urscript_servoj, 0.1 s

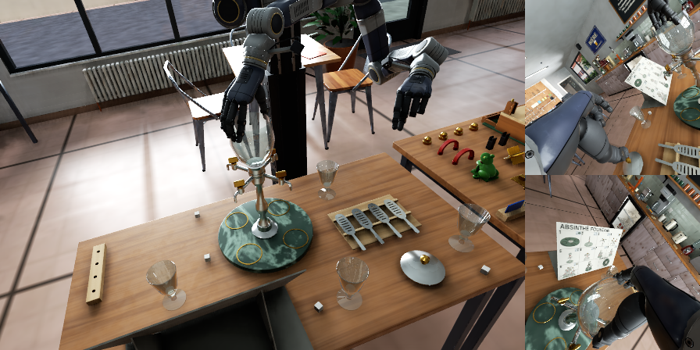R joints -62 95 93 119 -89 -48 -5, 434 -276 393, 0 0 -100, 60 -80 0, 96, tips 14 -14 122, 21 107 124, 4 105 125, -12 102 122, -28 101 104. L joints 62 23 -65 104 66 -60 -43, 501 98 331, 32 -38 -86, -56 66 -50, 48, tips 15 -4 124, 15 -89 125, 6 -43 74, -10 -40 66, -21 -39 59. Torso joints 701. Base. Camera 1110 -420 765, -78 18 -61, 30 95 -10
servoj([-1.0835, 1.6533, 1.6278, 2.0722, -1.5607, -0.8377, -0.0811]) # right
rq_move(0) # right
set_thumb([0.014, -0.014, 0.122]) # right
set_index([0.021, 0.107, 0.124]) # right
set_middle([0.004, 0.105, 0.125]) # right
set_ring([-0.012, 0.102, 0.122]) # right
set_little([-0.028, 0.101, 0.104]) # right
servoj([1.0783, 0.4025, -1.1291, 1.8117, 1.1480, -1.0415, -0.7590]) # left
rq_move(129) # left
set_thumb([0.015, -0.004, 0.124]) # left
set_index([0.015, -0.089, 0.125]) # left
set_middle([0.006, -0.043, 0.074]) # left
set_ring([-0.010, -0.040, 0.066]) # left
set_little([-0.021, -0.039, 0.059]) # left
set_torso([0.701])
set_base([0.000, 0.000, 0.0000])

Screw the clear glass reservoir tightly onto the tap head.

servoj([-1.0914, 1.5962, 1.5997, 2.0070, -1.7174, -0.9004, 0.2351]) # right
rq_move(15) # right
set_thumb([0.015, -0.003, 0.125]) # right
set_index([0.020, 0.104, 0.124]) # right
set_middle([0.004, 0.105, 0.126]) # right
set_little([-0.028, 0.102, 0.103]) # right
servoj([1.0768, 0.4035, -1.1289, 1.8107, 1.1479, -1.0405, -0.7582]) # left
set_little([-0.021, -0.039, 0.060]) # left
set_base([0.000, 0.000, 0.0002])
